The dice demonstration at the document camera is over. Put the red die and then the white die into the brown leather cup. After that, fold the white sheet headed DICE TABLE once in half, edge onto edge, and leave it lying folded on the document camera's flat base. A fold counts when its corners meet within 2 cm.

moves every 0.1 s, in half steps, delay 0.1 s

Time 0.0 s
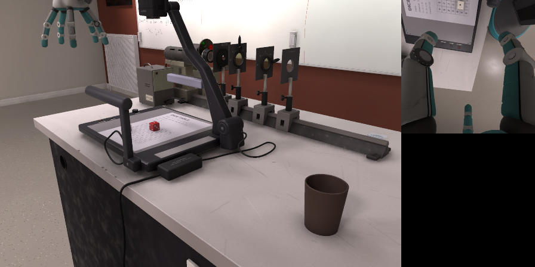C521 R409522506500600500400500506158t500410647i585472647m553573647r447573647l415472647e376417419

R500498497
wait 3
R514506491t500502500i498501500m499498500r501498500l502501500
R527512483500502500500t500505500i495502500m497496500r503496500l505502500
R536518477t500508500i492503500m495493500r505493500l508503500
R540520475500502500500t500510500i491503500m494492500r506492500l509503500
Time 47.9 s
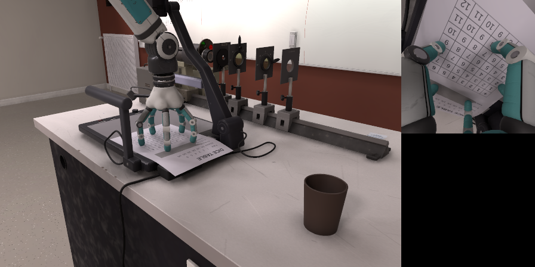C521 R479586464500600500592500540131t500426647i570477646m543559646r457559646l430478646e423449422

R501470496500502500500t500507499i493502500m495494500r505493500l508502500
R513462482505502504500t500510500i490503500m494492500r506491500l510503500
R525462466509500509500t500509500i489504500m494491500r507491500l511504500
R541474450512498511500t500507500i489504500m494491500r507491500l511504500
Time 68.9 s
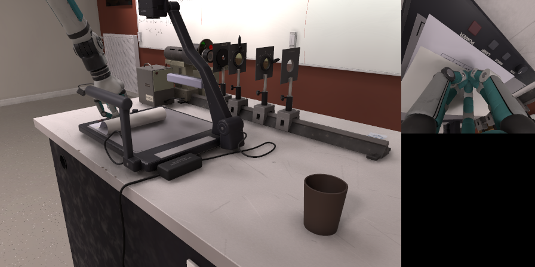C521 R436585508526596514587471539004t500490645i508497645m506508646r495508646l493498645e393444443

R506500499t500496501i505499501m502503500r497503500l494498501
R506500499t500498501i503499501r498502500l496499501
Rt500494501i505498500m503504500r497503500l494498501
R503500500t500496501i502499500m501501500r499501500l497499501
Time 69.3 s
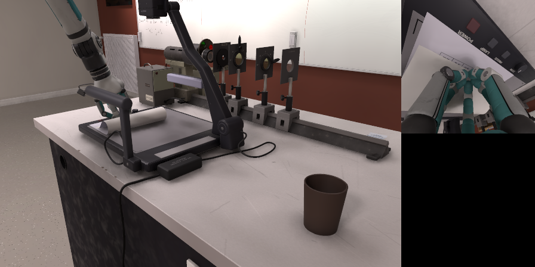C521 R437585509529595513587468539011t500488646i512496647m508511647r492511646l488497646e392444444

R506500499t500492501i505498500m502503500r497503500l495498500
R506498499t500494501i502499500m501501499r499501500l498499500
Rt500491501i505499500m503504499r497504500l496498500
R503498500t500493502i502499500m502502500r499502500
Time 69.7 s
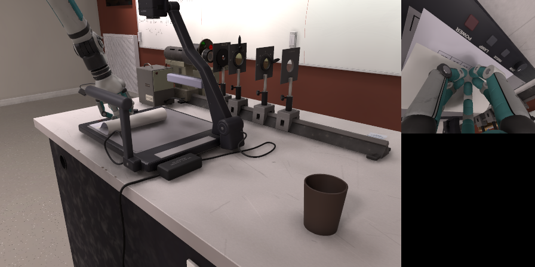C521 R438584509529595513587468539017t500483645i516495646m509513646r490513646l484495646e393445444

R504498498t500489502i505499501m503505501r497504501l495498501
R504498498i503499500m502503500l497499500
Rt500488502i506498500m503505500r496505500l494498500
R503500500t500491502i503499500m502502500r498502500l497499500
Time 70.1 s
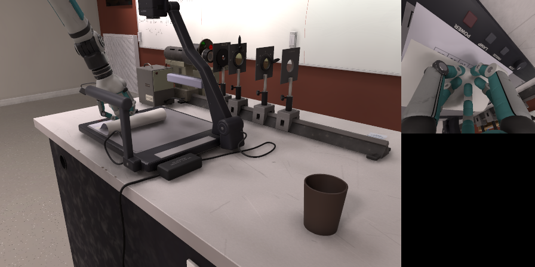C521 R438584509529595513587468539027t500477645i520494647m512517646r488517647l480493647e393445444

R503500500t500488502i505498500m503504501r497504500l495498500
R504500498t500486502i506498500m504505500r496505500l494498500
R505502496500498510500
R505506496502498521500t500489502
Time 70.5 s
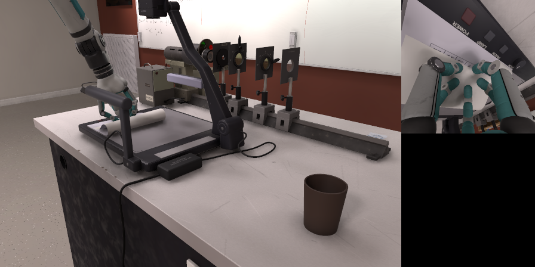C521 R439583509528595513587469539041t500469645i526492646m516522646r484522647l475491646e393445443

R507508497506498526500t500491502i499500500m499500500r501499500l500501500
R505508496506498526500t500501500i494502498m496495498r504494498l506502498
R505506496506498526500t500507499i487504495m492489495r509489495l513504495
R505502496506496526500t500513496i482506491m489484491r512484491l518506491
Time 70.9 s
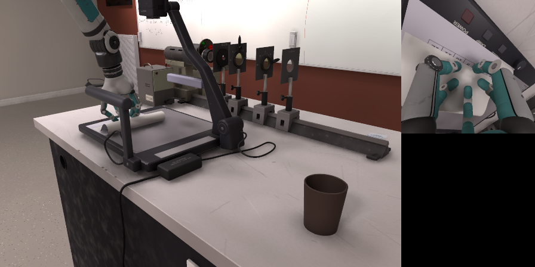C521 R440585509509598516591485540040t500468645i524492645m515521645r485520646l476492645e399446442

R507498497506496526500r509488493
R504496498507498527500t500505499i495502498m497496498r503496498l505502498
R504496498507498527500t500493505i517495508m510514508r489515507l483495508
R504496498506498526500t500491505i518495508m511515508l482495508
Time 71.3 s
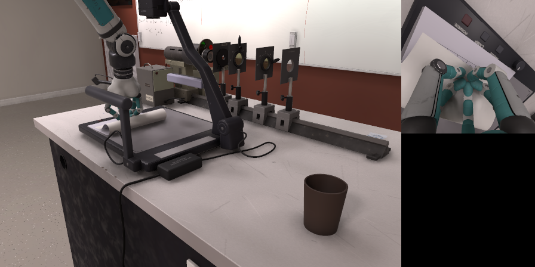C521 R440585509489597521591501541015t500478642i511496640m507510640r493509640l489496640e405449440

R501496498503498517500
R501498498
Rl495498501
Rr498504501l495498501
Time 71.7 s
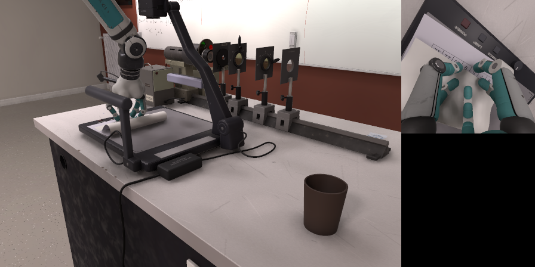C521 R441584509479595522590510542042t500470647i528491647m517524647r484522646l475492646e409452439

R498500496r497505502l494498502
R498494499t500498500i502499500m501502500r496507502l492497502
R496488502r495507502
R490488507502498501500l494498501
R483494513r500500499l499500500
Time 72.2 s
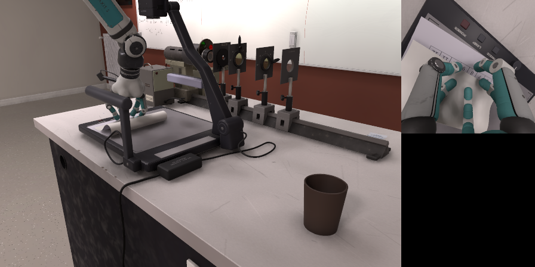C521 R440583510479595522590510542048t500469647i529490647m518525647r481527647l468490647e409451438

R475498517500496500500l502501500
R470498521r502498500
R470498521500496500500r501498500
R472498519500494500500l502500499
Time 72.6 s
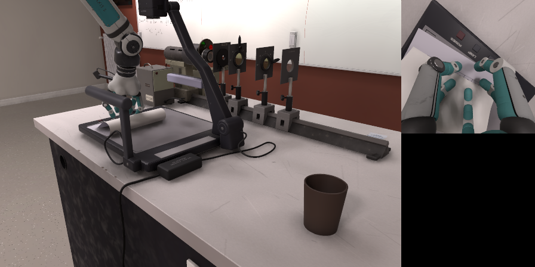C521 R436582514478595522589510544049t500468647i530490647m519526647r480527647l468490647e406452440

R479498512
R487498508
R493502503
R498508499
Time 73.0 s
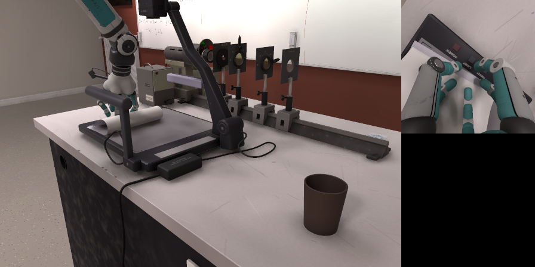C521 R431583517478595521588510547048t500468647i530490647m519526647r481526647l470490646e404452442

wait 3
Rl499501501
Rt500502500i498501500m499498500r500500501l500501501
R502502497502500501500t500502499i497501499m498497499r501499500l501501500
R506504492t500506498i492503497m495493497r504494498l506503498
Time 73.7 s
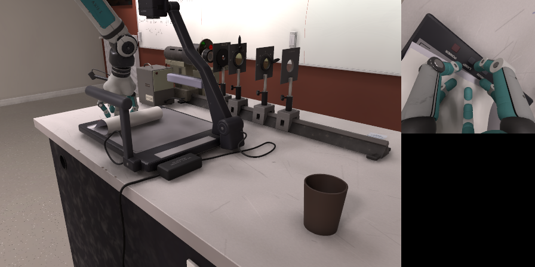C521 R431584517478595521588510547047t500468647i530490647m518525647r482525646l471490647e404453443

R510504490503500502500t500510496i486505494m491488494r508488494l513505494
R510502490503502502500t500511496i485505494m491488494r508488494l513506494
R511500488503502502500t500511496i486504493m491488493r508488493l514505493
R511498488503502502500i491503496m494492496r505492496l509503496
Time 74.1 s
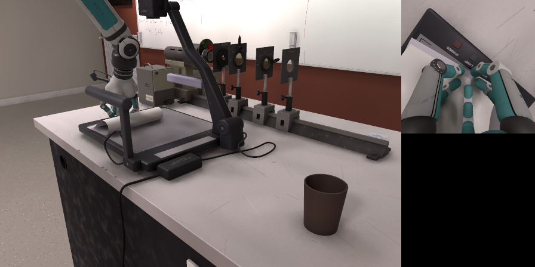C521 R433585516477594523588510546024t500478643i517495642m511515642r489515642l481494642e406453442

R511498488502502501500t500493504i509497506m506508506r494508506l491497506
R511500488500502500500t500494506i509498508m505507508r495508508l491497508
R511500488500504500500t500496504i506498506m504505506r496506506l493498506
R512500487t500502501i500500502m500499502r500500502l500500502
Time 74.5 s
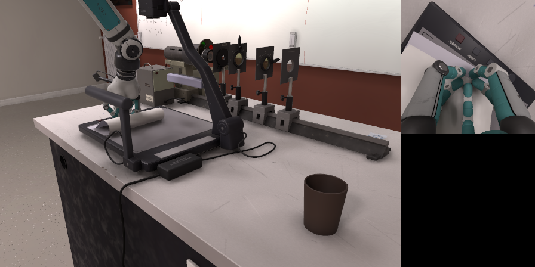C521 R435585514476594524588511545020t500480644i515495643m509513643r490514643l484495642e408453440

R511502485500502500500t500505500i497501500m498497500r501498501l502501501
R511502485500502500500t500505500i496501500m497497500
R512502487500502500500t500505500i496501500m497497500r501498501l502502501
R511502488500502500500t500505500i496502500m497496500r501498501l502502501
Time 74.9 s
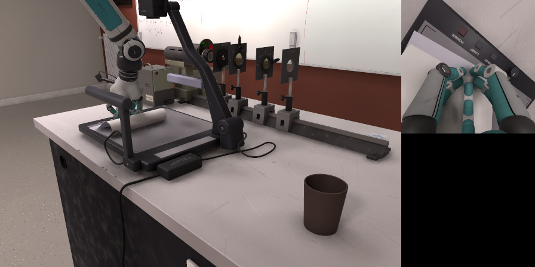C521 R438585511477594525589511543019t500482647i517494646m510514647r491514645l485494645e409453439

R508502489500502500500t500505500i495502500m498496500r500498501
R508502489500502500500t500505500i495502500m497496500r500497501l502502501
R508502489t500505500i495501500m496495499r500497501l502502501
R508502489500502500500t500505499i494502499m496495499r500497501l502502501
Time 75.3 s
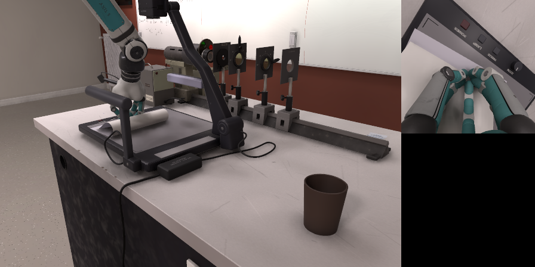C521 R440585509477594525590511542010t500487647i512496647m508510647r494511645l489495645e410453438

Rt500506499i493502500m495494501r501497501l502502501
R501504496t500507499i492503501m494493501r501496501l503502501
Rt500507499i491503500m493492499r502496501l504502501
Rt500509498i490504497m493492497r504495502l506502502
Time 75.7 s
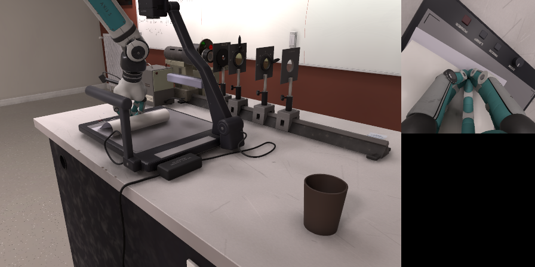C521 R442585508477594526591511541005t500489649i510496650m507508651r494508647l490497647e411452437

Rt500511498i490504496r504494501l507503501
Rr504493499l508503499
Rr504493497
Rt500515493i486505494m489488493r506489495l511504495
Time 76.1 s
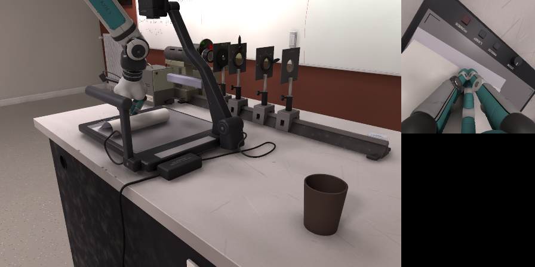C521 R442584508478594526591510541005t500489652i510496652m508509652r497507651l493497651e411452437

Rt500521489i478508488m484480487r511482489l519507489
Rt500527485i469510481m478473480r516475482l527510482
Rt500528483i468511479m477471478r517473480l529510480
Rt500528484
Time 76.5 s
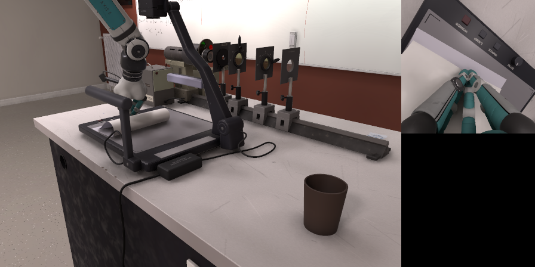C521 R442584508477594526591510541003t500490651i508497651m508508652r498507650l494498650e411452437

Ri469510480
hold
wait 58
R500500500
hold
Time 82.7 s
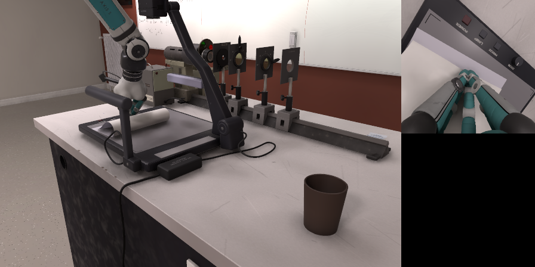C521 R442584508477594526591511541003t500491651i507497651m508507652r498507650l494498650e411452437

hold
hold
hold
R500498497
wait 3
Rt500526485i470510481m478473480r516475482l528509482
Rt500517490i481506488m486484489r509484489l517506489
Rt500503494i498501494m496497493r499498495l501500494
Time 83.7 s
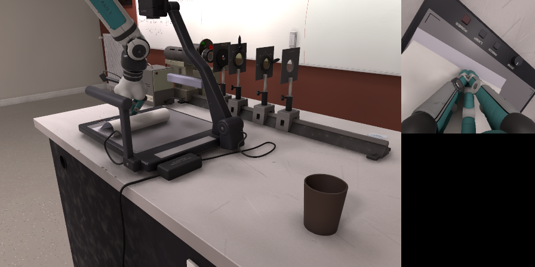C521 R442584508477594526590511541002t500491651i507497651m508508652r498507650l493498650e411452437

Rt500495496i508498496m500502495r493507498l495498496
Rt500495496i503499494m503506496r494506496l490497498
Rt500496498i507498497l494498498
Rt500498499m501503498r498502499
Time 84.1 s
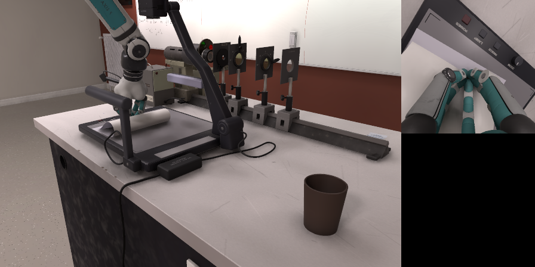C521 R442584508477594526590511541011t500486648i511496647m508510648r493511648l489496647e411452437

Ri504499501
hold
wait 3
R497498498
R496498499
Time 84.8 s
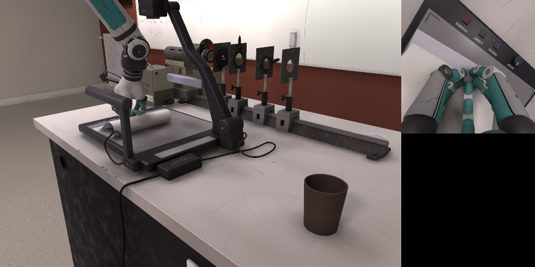C521 R442584508477594526590511541016t500484647i515495647m509513646r491513647l485495646e411452437

hold
hold
R475430514488500489500t500499500m501500500r499501500l499500500
R461372516476498478500t500496500i504499500m503503500r497503500l496499500
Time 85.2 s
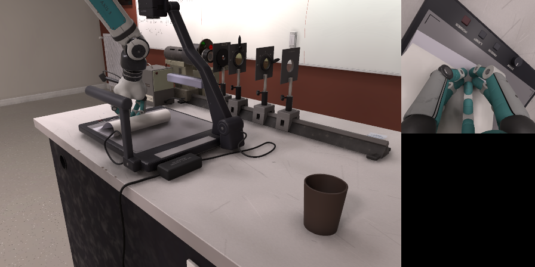C521 R442583508478594524591511541016t500484647i515495647m509513646r491513647l485495646e411452437

R503394458466496465500t500495500i505499500m503504500r497504500l495499500
R565458386456494458500
R584512383454496457500i502499500
R555572444458498462500
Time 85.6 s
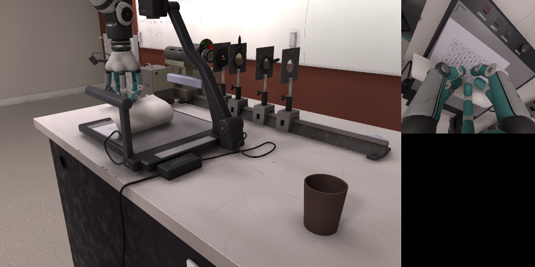C521 R447566495503600498590498543025t500479647i520494647m512517646r488516647l480494646e400438433

R524618495463500466500
R509602509473500473500
R500552503
R499514494
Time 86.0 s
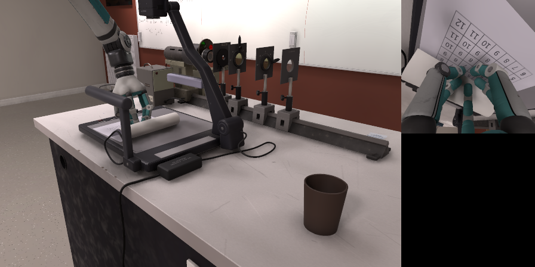C521 R453585492523594475589490545025t500480646i516494644m512517646r488517647l480494646e402453444

Ri505499503
Ri506498503
Rt500497502m501500501
Rt500496502i508497504
R500500497t500492502i512496504m504503501r498503500l496498500
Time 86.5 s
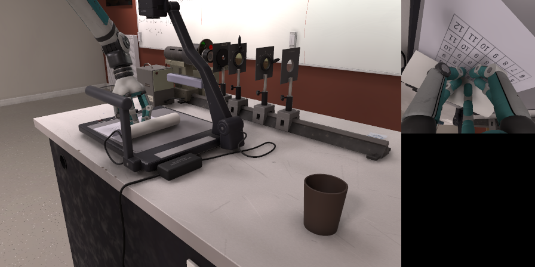C521 R453585492524594476589489545025t500481646i516495644m512517646r488517647l480494646e401454445

R497488498t500487501i518494504m507507500r496506500l493497500
R494474501t500483500i522493503m508510500r494509500l490497500
R493464503t500489499i523493501m507510500r493510500l489497500
R493460503t500492499i513496499m506509500r493510500l489496500
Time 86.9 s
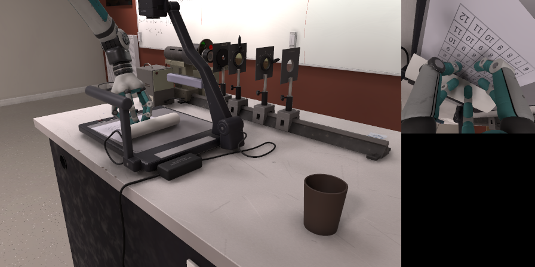C521 R453581493524594476589489545046t500466647i533489648m518524647r483523647l473491646e401452444

R493460503t500493500i506498499m506509500r493510500l489496500
R497466500504500505500i500500499r494507500l491497500
R501480496510500510500
R503488492517498517500m501502500
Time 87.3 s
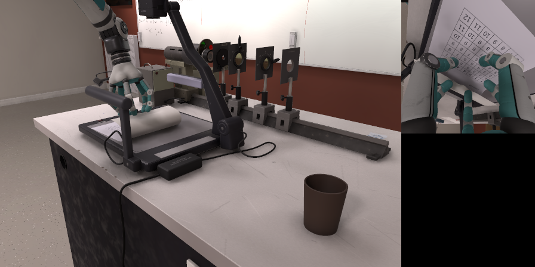C521 R452574493522595478589490545068t500458647i542487647m525533647r476533647l461487646e399447442

R504492491521498522500
R507494490522500521500
R504498491520500520500
R503498492515498516500
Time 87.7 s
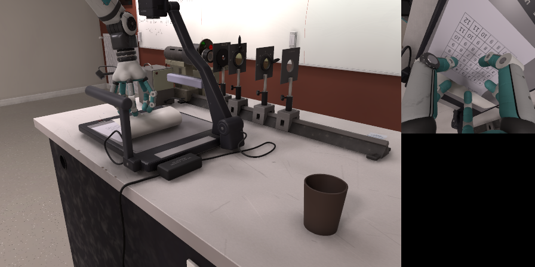C521 R452573492509599491590496544070t500457647i541487646m525535647r474534647l459487646e403443436

R502498494512498511500
R501498496508500506500
R500498497
hold
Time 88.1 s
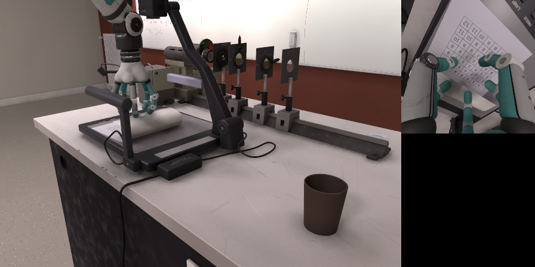C521 R453573492501600500589499545070t500457647i541487646m525535647r474534647l459487646e405441433

hold
R502498497499500502500t500502500i498500500m499498500r502499500l501500500
Ri498501500m498498500r502498500l502501500
R504498495t500507498i490503498m494491497r507492497l510503498
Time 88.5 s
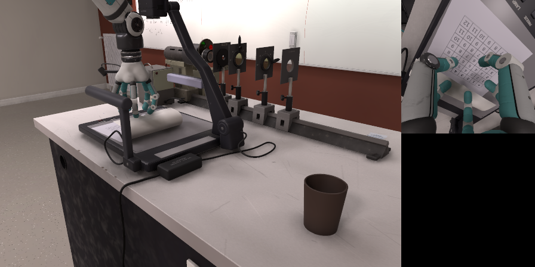C521 R453573492500600500589500545069t500458647i541487646m525534647r475534647l459487646e406442433

R504496495t500502500i498501500m498498500r501498500l502501500
R504496495500502500500t500504500i497501500m498497500r502497500l503501500
R502496497t500503501i498501501m499498501r501498501l502501501
R502498497i497501501m498497501
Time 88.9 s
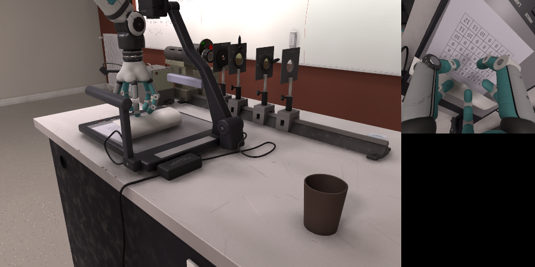C521 R454573491500600500590500544058t500463646i536488646m522530646r478530646l464488646e406442433

R502498497t500504500i496501500m497497500r502497500l504501500
R504498495t500505500i495501500m497497500r502497500l504501500
R504496495t500505500i495501500m497496500r502497500l504501500
R504496495500502500500t500504500i496501500m497496500r502497500l504501500
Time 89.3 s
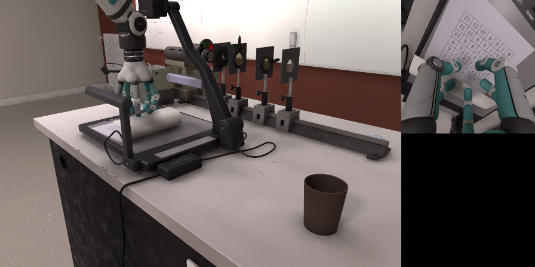C521 R455573491500600500590500544049t500468646i531490646m519526647r481526646l468490646e407442432

R501496496501502498500t500503500i496502500m498497500r502497500l504501500
R499496494510500490500t500501500i498501500r501499500l501500500
R495494494517500480500t500506498i492503497m495493497r505494497l507502497
R493492493522500476500t500501500i499500500m500499500r501499500l502501500
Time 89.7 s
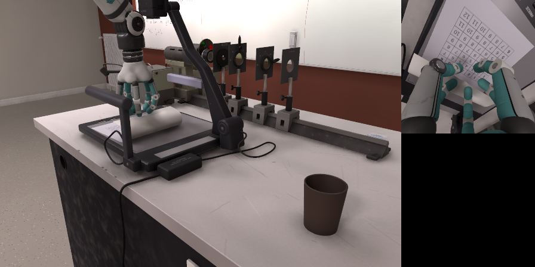C521 R456572490505600504590494543041t500472646i527491647m516523646r483524646l472491646e406440431

R492494494522502476500t500502499i496501499m498497499r502497499l504501499
R496494495520510482500t500497501i503499501m502503501r499501502l499500502
R499494494518518488500t500498501
R505496496512528497500
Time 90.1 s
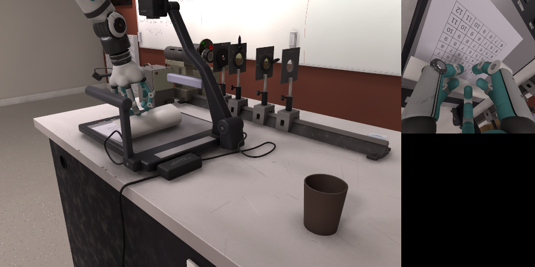C521 R455571490520596518590474536037t500473646i525492646m515521646r484522646l474492646e401433427

R507496497509534504500
R510496497510536507500
R508496496510536507500
R508496496510536507500
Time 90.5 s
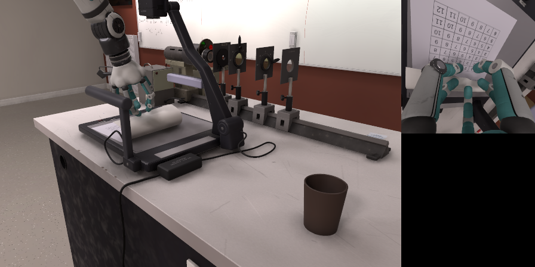C521 R457571489523595520596475510040t500472647i527491646m516522646r484522647l474491647e401432426

R508496496509536509500
R509498494509536509500
R507498493509538509500t500498500i501500501m501502501r499502500l498499500
R508496496510538507500
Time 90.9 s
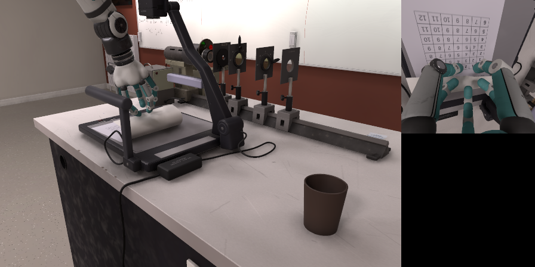C521 R459571489522595520597481482040t500472647i527491646m516522646r484522647l474491647e402433426

R508494496508536506500i501500500m501502500
R507496493507536507500m501501500r499501500
R509498491509536509500t500499500i501499500r499501500l499500500
R509498491510536507500t500498500i503499500m502502500r498502500l498499500
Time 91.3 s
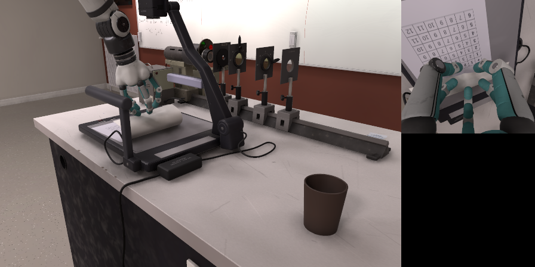C521 R460570488523595520590487458044t500470647i528491647m517524647r483524647l472491647e403433426

R509498491510536507500
R506498492509536509500r499501500
R504498491507534507500
R501498491505522504500
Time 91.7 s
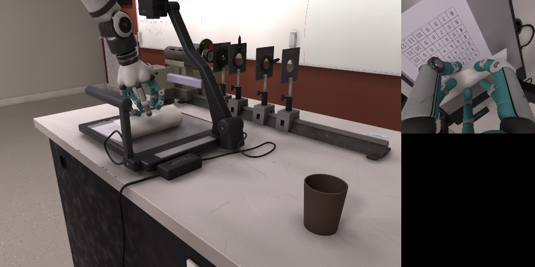C521 R462570487522595520575496434048t500468647i530490647m519526647r481526647l470490647e404433425

hold
hold
hold
R503500500495506511500
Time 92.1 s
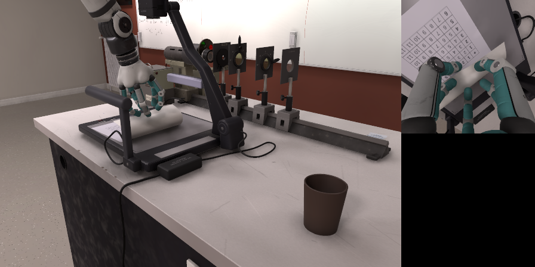C521 R463570486523595520569499427048t500468647i531490647m519526647r481526647l470490647e404433424

R506504499489514519500
R503506500485512521500
R498504503483506520500
R493502507487502515500
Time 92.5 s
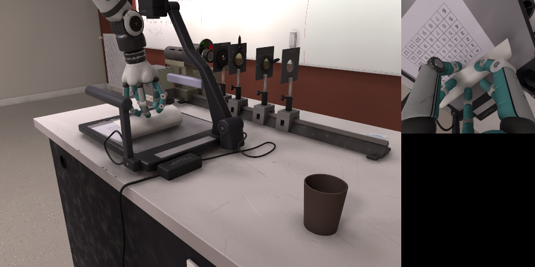C521 R463571486512599510563501422048t500468647i531490647m519526647r481526647l470490647e407436426

R488500513490500510500
R482498519495498506500
R476496522496498505500
R471494523499496502500
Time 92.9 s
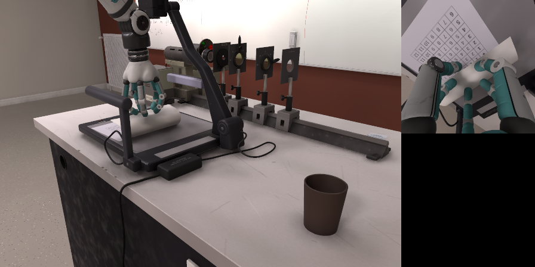C521 R460572489504600504563500423048t500468647i531490647m519526647r481526647l470490647e408440430

R470490525500494500500
R472490524
R474490523500496500500
R480494518
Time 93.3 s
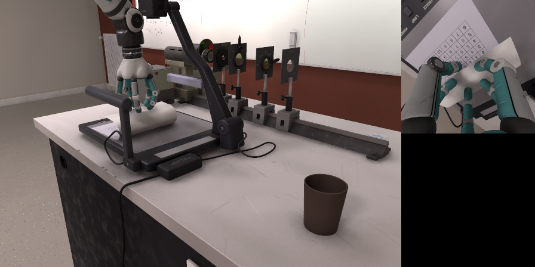C521 R454570495504600503566500424048t500468647i531490647m519526647r481526647l470490647e405440432

R485494511
R492496504
hold
hold
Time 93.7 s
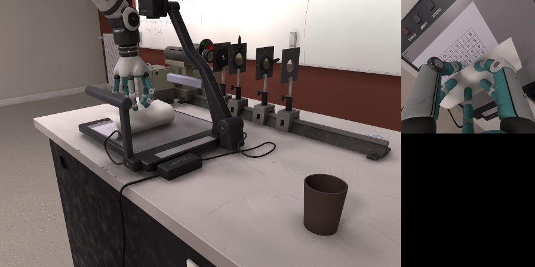C521 R452570498504600503566500425048t500468647i531490647m519526647r481526647l470490647e403440434

R496498502
R490498507
R485496511503500502500
R482492514506498505500t500502500i498500500m499498500r501498500l502501500
R481490513509498509500t500502499i497501499m498497499r502497499l503502499
